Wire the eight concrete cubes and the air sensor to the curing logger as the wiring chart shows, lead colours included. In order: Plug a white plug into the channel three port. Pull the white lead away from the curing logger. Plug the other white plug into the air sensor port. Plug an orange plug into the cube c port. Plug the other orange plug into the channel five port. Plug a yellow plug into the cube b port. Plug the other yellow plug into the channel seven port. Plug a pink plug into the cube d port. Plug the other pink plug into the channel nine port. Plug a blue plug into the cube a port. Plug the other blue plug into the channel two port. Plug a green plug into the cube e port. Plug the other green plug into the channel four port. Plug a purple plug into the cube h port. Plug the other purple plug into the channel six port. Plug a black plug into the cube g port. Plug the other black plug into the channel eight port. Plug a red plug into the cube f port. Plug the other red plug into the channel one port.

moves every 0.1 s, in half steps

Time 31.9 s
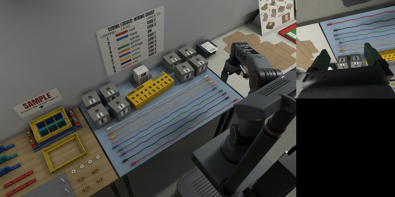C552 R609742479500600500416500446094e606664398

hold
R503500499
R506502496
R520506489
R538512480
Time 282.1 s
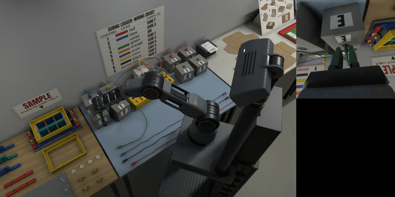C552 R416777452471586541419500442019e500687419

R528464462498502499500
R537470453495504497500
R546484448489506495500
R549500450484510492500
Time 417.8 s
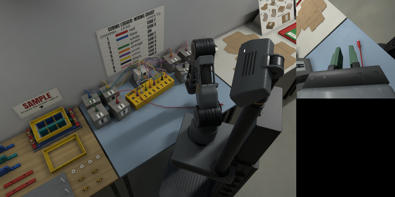C552 R600787486582554517508519402020e559675462

R560528470471498487500
R553532471475498488500
R539538478480498491500
R522544486487498494500
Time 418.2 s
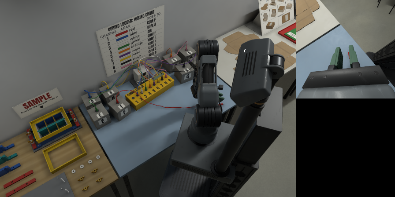C552 R609794481586550509510502401020e566683469

R510540493
R503532497498500499500
R503520499
R500510500
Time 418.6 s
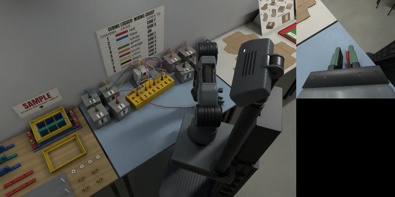C552 R610800480586550509510500401020e567690474

hold
hold
R500500500
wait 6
R500502500
R500504500
R498510499
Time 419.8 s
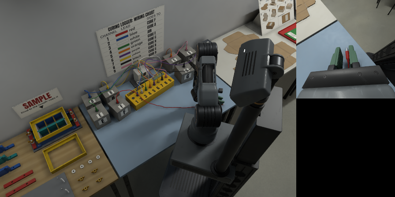C552 R610801480586550509510500401020e567691474

R498514499
R498516499
R498516499500502500500
R498512499
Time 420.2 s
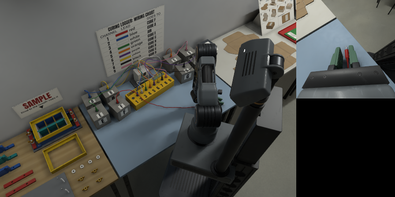C552 R610804480586550508510500400020e567694476

R498510499
R500506500
hold
hold
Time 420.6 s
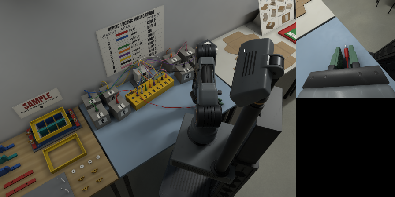C552 R610805480586550508509500400020e567695477

R500500500500500500480
hold
hold
hold
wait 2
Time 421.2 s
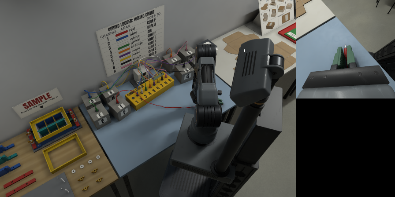C552 R610805480586550508509500400011e567695477

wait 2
R500498500
R499494502
R497482503
R496468505
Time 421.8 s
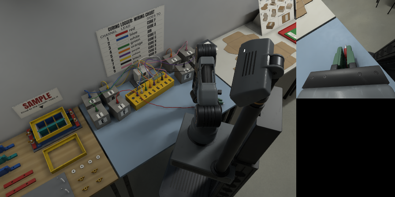C552 R610804480586550508509500400011e566694476

R493450510
R489436515501500498500
R481426522503502497500
R472422527506504496500
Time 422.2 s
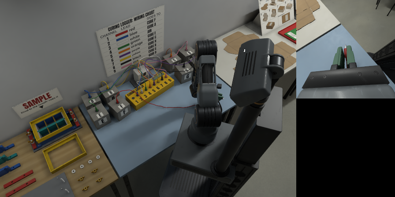C552 R607791483587549508509501400011e564682468

R463418532510508498500
R455416532514512502500
R450420528516514508500
R449426521519516511500
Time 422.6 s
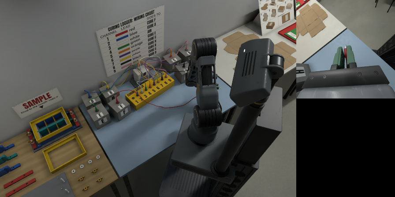C552 R598774490586550506501510401011e558670456

R447432515521518516500
R446440513521520521500
R448448509522518523500
R448454507522518523500
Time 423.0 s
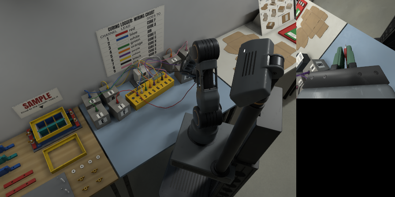C552 R587761492579561504486525404011e557661442

R449458505521518525500
R450462503521516525500
R453464502521516525500
R453464502521516527500
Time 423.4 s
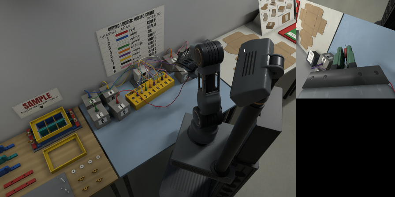C552 R576752493568573506469536412011e557657431

R453462502520516529500
R453462501520514529500
R453464501518514528500
R453464501518514528500
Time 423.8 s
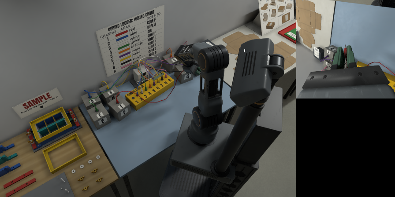C552 R566744493553584511453540422011e560654421

R455462502518516528500
R456462500520514529500
R453462501519514531500
R453460501517514530500
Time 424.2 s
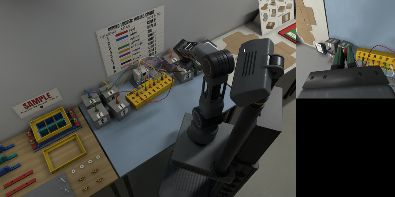C552 R556736494536591519436539433011e562653412

R456458500517514530500
R458458501517512530500
R459454499516512532500
R459452499514514531500
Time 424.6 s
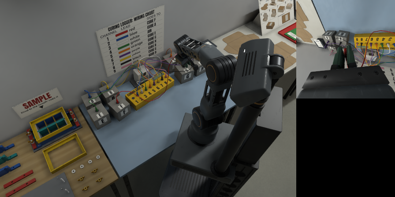C552 R547727494517594528423531445011e565653404

R460450497514514531500
R460450497514512531500
R460448495514512533500
R461446493514512533500
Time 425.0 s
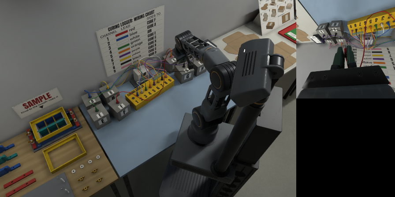C552 R538716493499593537412517455011e568654396

R459444494513510530500
R454442494510506527500
R444442497508502521500
R437440498505496513500
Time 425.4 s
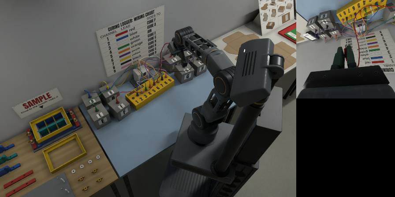C552 R529704492484588545408503461011e570655392

R428436498503492508500
R421434499501488503500
R418434497500486500500
R417434499499486502500
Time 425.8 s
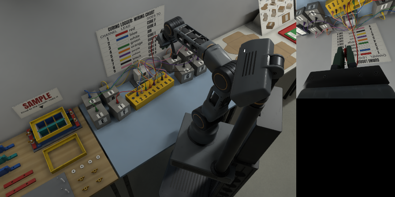C552 R513690491479587544411502454011e569653398

R417434499501486503500
R417436499502486501500
R417442499500486500500
R413454502499488502500
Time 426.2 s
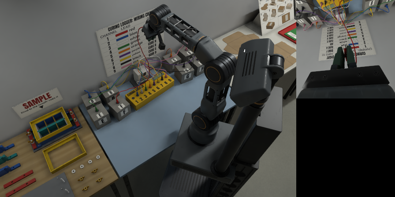C552 R495677491474587542416501446011e563653408

R411476507499490502500
R408496513500490500500
R408516519
R409532522502494501500
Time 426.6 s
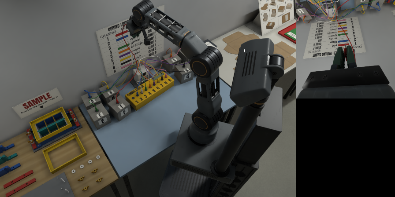C552 R476675494472587540420501441011e550655419

R417546522
R430556518
R451572511499502502500
R472586505499504502500
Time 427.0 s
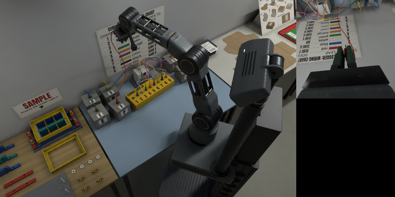C552 R461687498471587540420501440011e541658426

R487596500502506501500
R492600498502506501500
R495602497500506500500
R499604497498508499500
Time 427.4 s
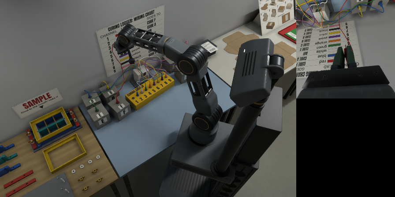C552 R459708498472587542418501443011e540659425

R505604494500508500500
R510602487500508500500
R515598481500506500500
R520598476500506500500
